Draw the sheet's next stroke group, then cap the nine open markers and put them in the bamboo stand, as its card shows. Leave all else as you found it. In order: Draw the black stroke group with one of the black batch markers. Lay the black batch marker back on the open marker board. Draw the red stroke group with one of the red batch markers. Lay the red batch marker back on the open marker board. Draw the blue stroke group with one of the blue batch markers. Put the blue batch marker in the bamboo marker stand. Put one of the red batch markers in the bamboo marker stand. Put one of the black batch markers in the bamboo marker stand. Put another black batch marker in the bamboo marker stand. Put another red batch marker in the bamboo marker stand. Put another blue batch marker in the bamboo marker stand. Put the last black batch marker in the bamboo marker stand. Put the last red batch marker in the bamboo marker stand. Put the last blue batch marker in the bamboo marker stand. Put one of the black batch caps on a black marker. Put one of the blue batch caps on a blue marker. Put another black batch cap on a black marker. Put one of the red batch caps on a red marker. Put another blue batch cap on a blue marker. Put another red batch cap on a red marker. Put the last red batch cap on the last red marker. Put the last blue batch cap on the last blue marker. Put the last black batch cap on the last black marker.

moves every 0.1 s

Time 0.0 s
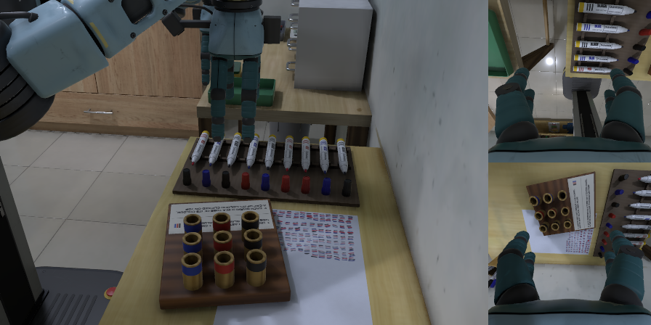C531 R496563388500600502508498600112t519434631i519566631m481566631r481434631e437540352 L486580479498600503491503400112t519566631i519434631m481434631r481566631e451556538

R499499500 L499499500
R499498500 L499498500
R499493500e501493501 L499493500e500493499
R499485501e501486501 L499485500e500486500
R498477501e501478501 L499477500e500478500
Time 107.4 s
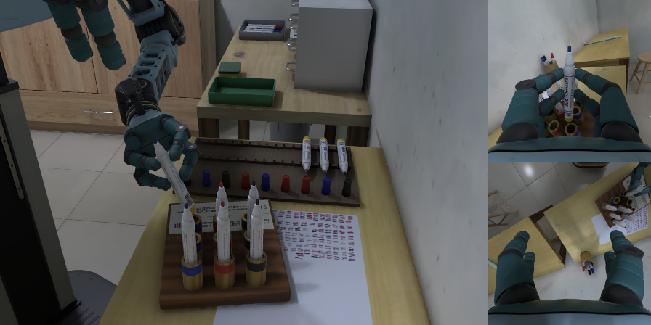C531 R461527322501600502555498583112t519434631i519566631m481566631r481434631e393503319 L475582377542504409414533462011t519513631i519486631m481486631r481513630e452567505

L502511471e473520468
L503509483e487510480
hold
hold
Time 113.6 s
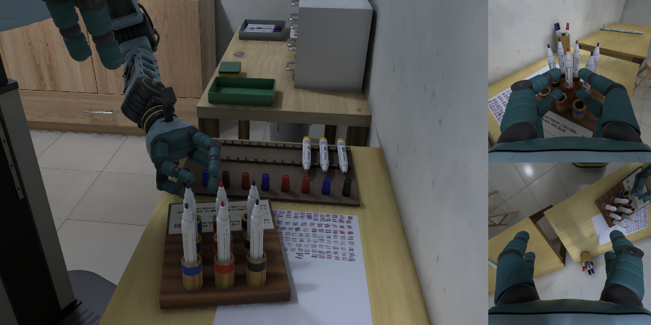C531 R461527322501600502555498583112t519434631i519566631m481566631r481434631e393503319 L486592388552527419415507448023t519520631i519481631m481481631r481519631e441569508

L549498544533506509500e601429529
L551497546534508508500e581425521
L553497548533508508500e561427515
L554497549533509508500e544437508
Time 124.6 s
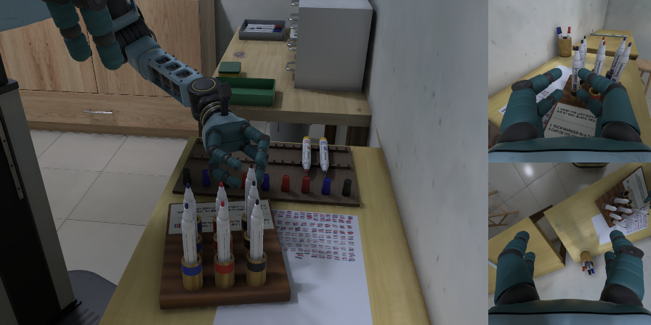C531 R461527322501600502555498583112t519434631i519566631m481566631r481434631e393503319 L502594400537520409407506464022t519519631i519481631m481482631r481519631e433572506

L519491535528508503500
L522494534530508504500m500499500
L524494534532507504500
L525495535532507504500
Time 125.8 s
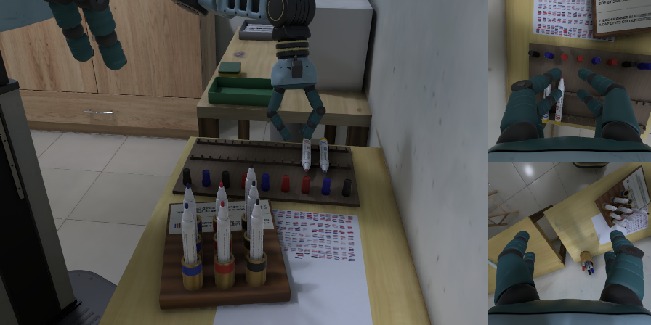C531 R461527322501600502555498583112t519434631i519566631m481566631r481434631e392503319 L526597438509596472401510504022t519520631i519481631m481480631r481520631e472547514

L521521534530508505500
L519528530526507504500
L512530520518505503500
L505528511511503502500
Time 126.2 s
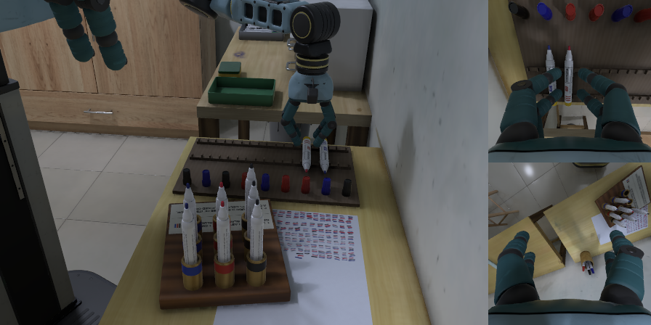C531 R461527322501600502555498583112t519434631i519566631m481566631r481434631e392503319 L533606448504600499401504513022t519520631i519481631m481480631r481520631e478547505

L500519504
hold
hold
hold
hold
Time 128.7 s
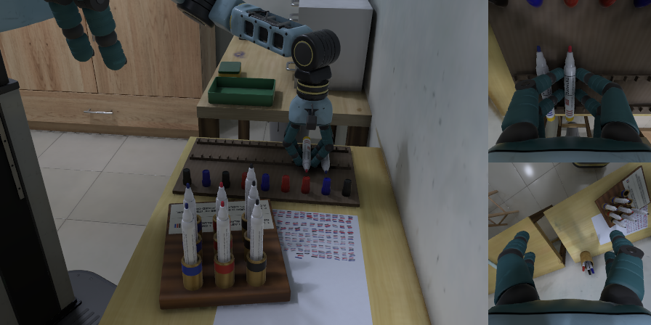C531 R461527322501600502555498583112t519434631i519566631m481566631r481434631e392503319 L533616449503600501401503514013t519515632i519485632m481485631r481515632e477550501

L499498500t500497499i500505498m500504499r500494498
L499488500t500493497i500512495m500509496r500487495
L497475500t500489496i500517493m500515493r500481492
L493460497496499499500t500489495i500517492m500516492
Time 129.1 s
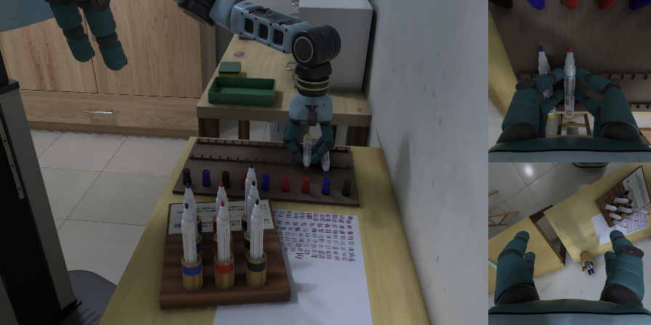C531 R461527322501600502555498583112t519434631i519566631m481566631r481434631e392503319 L533613449503600501401503514011t519514631i519486631m481486631r481514631e478549502

L488451492490499497500
L480452483482498495500t500490496
L472458474475497493500
L465467467470497492500e479492538
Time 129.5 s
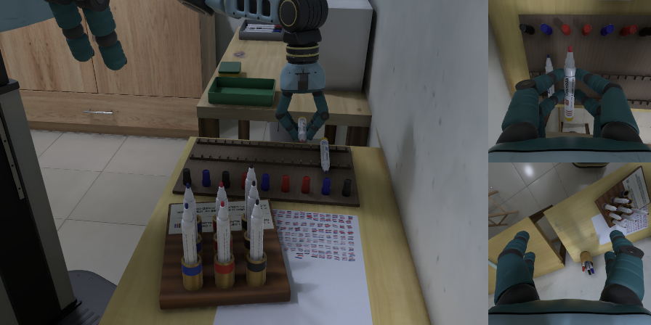C531 R461527322501600502555498583112t519434631i519566631m481566631r481434631e392503319 L528598443510598485401511511011t519514630i519487631m481486631r481514631e475546512

L462473463468497491500
L461477462467497491500
L460479461467497491500
L459482461466497491500
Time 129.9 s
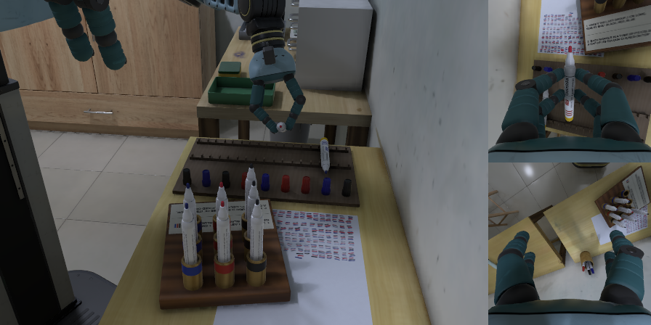C531 R461527322501600502555498583112t519434631i519566631m481566631r481434631e392503319 L516590430521585452403525501011t519514630i519487631m481486631r481514631e466544523

L458485460466497491500
L458488459466497491500
L459489458466497491500
L459490458466497490500
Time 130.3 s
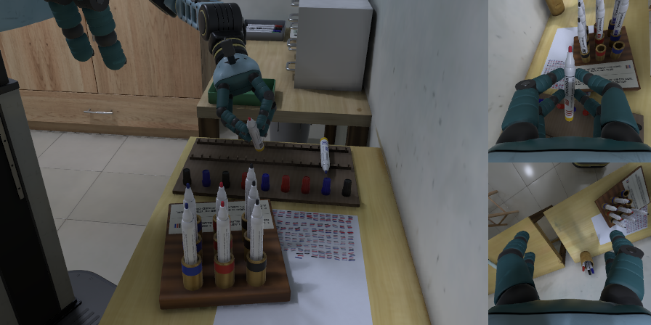C531 R461527322501600502555498583112t519434631i519566631m481566631r481434631e393503319 L503585416531558425406532486011t519514630i519487631m481486631r481514631e453552526

L458491458466496490500
L458494457466496490500
L460497455467496490500
L470502452472497491500
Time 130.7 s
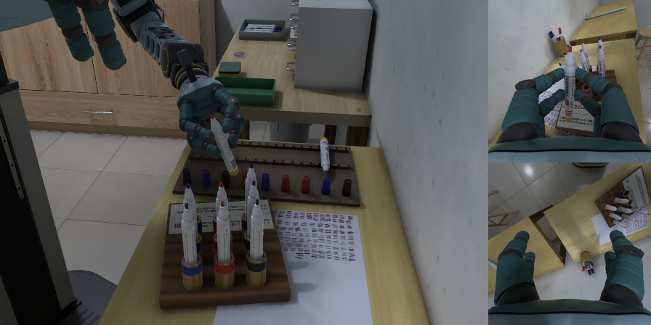C531 R461527322501600502555498583112t519434631i519566631m481566631r481434631e393503319 L490582400539522411411534469011t519514630i519487631m481486631r481514631e435565518

L480507450478498493500
L492509455486499496500
L499509465
L502506479
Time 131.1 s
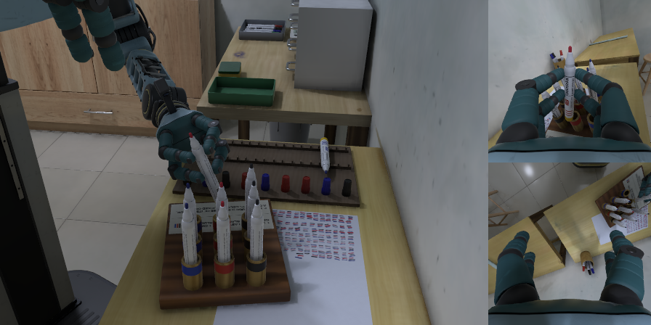C531 R461527322501600502555498583112t519434631i519566631m481566631r481434631e393503319 L486584385542501409414533460011t519514630i519487631m481486631r481514631e433572505

hold
hold
hold
hold
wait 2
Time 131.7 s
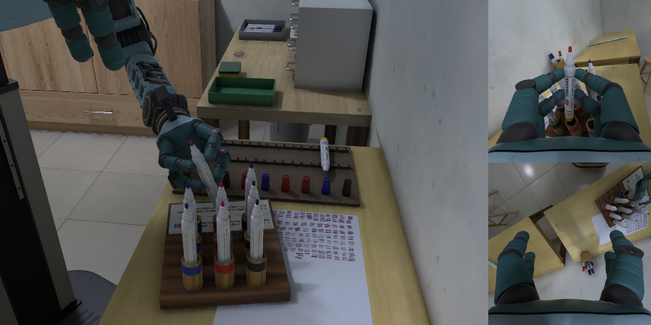C531 R461527322501600502555498583112t519434631i519566631m481566631r481434631e393503319 L487585382542501409414533461011t519514630i519487631m481486631r481514631e434573503

L500500501
L500500502
hold
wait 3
L499501501
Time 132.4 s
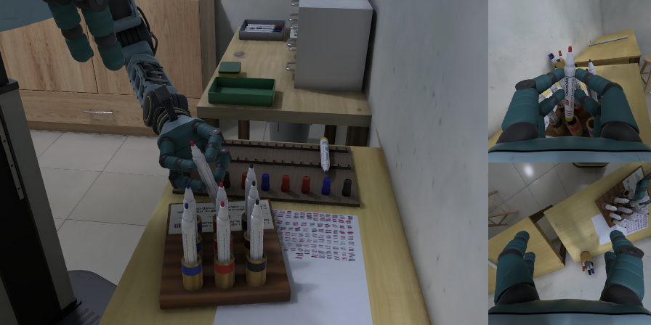C531 R461527322501600502555498583112t519434631i519566631m481566631r481434631e393503319 L487585383542501409414533461011t519514630i519487631m481486631r481514631e435573503

L498503500
L498505500
L498505500
L499504501500500502500
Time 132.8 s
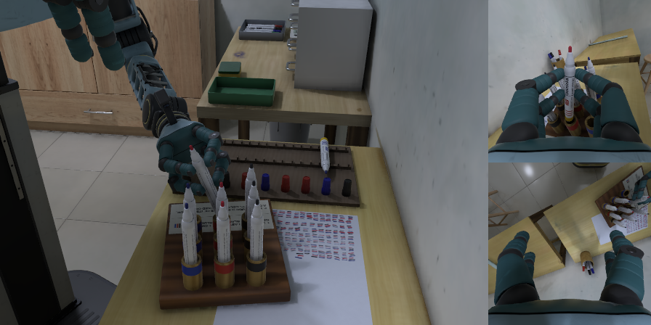C531 R461527322501600502555498583112t519434631i519566631m481566631r481434631e393503319 L486586383542501409414532461011t519514630i519487631m481486631r481514631e435573503

L500503502499500504500
L502502503497500507500
L504502503496500509500
L505501503496500509500
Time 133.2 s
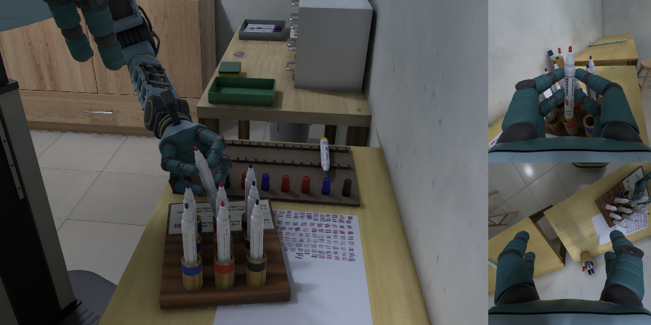C531 R461527322501600502555498583112t519434631i519566631m481566631r481434631e393503319 L487587383542502409412524460011t519514630i519487631m481486631r481513631e436572503

L505501503496500509500
L505501503497500509500
L505502503497499508500
L506503503497499508500
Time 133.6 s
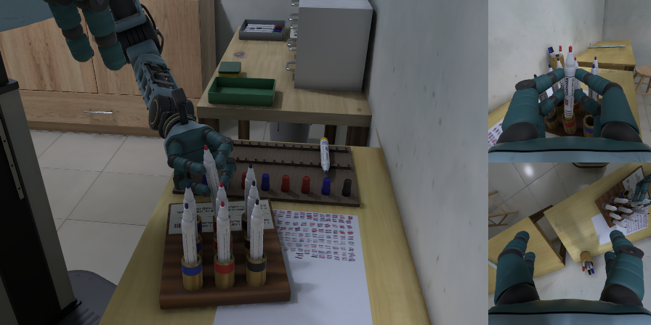C531 R461527322501600502555498583112t519434631i519566631m481566631r481434631e393503319 L489588384542503409410514459011t519514630i519487631m481486631r481513631e438572504

L506503504497500507500
L505504503497500506500
L504504503498500505500
L502505502498500504500
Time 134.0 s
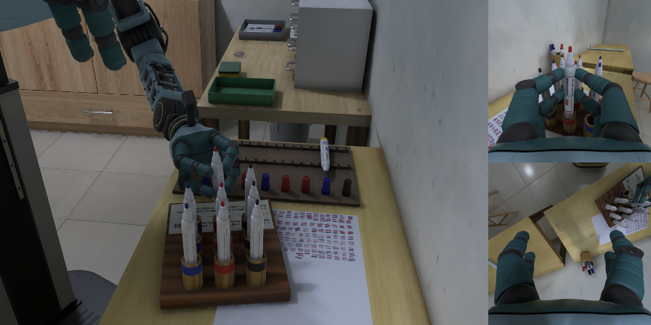C531 R461527322501600502555498583112t519434631i519566631m481566631r481434631e393503319 L491590385542503409409506458011t519514630i519486631m481486631r481513631e441571504

L501506502499500503500
L502506501499500503500
L502506501499500502500
L501507501
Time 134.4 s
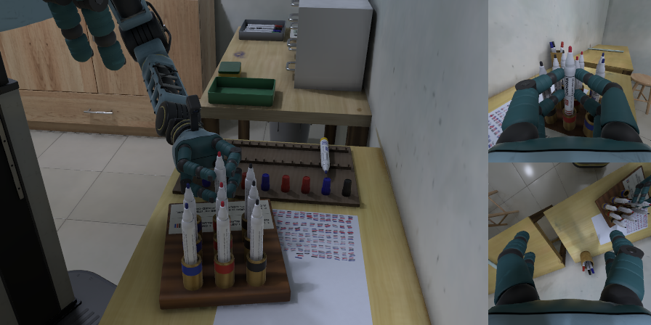C531 R461527322501600502555498583112t519434631i519566631m481566631r481434631e393503319 L492592385542503409409502458011t519514630i519486631m481486630r481513631e443571504

L500507501
L500507501
L500507502
L500507501
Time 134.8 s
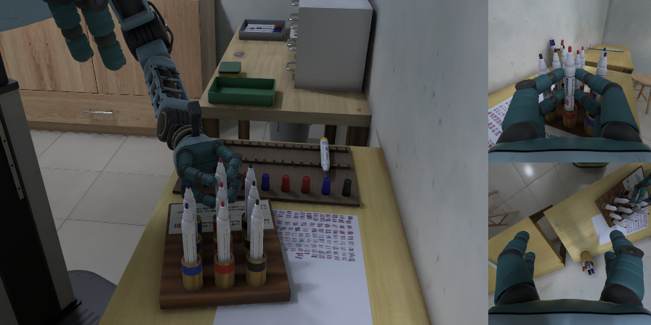C531 R461527322501600502555498583112t519434631i519566631m481566631r481434631e393503319 L492595385542503409409502458011t519514630i519486631m481486630r481513631e444570504

L500507501t500491497i500517493m500517492
L500508501
L500506502
L500504502
